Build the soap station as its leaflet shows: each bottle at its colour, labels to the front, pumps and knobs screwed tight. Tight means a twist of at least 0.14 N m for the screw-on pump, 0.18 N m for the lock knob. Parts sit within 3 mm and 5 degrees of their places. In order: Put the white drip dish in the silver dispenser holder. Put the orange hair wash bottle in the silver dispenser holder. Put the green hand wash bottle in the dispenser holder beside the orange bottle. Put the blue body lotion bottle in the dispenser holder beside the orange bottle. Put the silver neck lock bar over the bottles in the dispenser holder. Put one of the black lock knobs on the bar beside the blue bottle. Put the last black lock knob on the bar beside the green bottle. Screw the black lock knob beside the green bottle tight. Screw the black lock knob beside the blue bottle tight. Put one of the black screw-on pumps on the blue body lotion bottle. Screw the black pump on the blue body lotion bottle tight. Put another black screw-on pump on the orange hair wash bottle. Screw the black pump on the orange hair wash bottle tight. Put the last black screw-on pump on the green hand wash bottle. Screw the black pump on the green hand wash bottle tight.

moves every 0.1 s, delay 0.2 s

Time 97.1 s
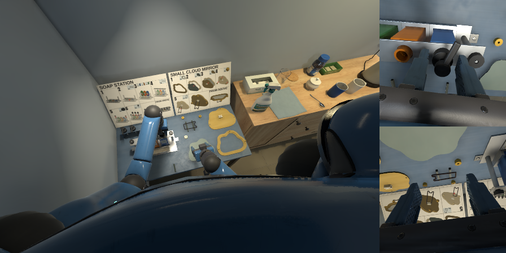C563 R514705323481578560405500470070e579641231 L460704341500600500598500517042e450646262

L500492500500452500500
L500497500500447500500
L500499500500446500500
L500500500500447499500
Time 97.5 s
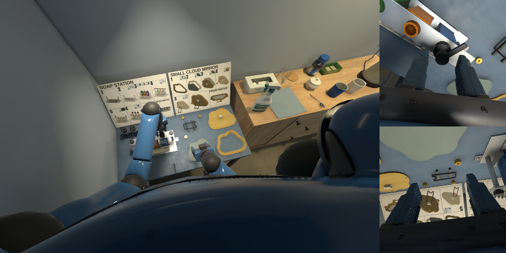C563 R514705323481578560405500470070e579641231 L460698341500600501570500571042e450646262

L500500500500447499500
L500500500499446500500
L500500500499446500500
L500500500500446500500
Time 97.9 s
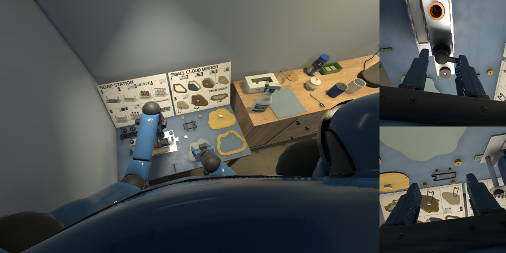C563 R514705323481578560405500470070e579641231 L460698341500600501496499600042e450646262

L500500499500446500500
L500499499500446500500
L500499500500446500500
L500500500500447500500
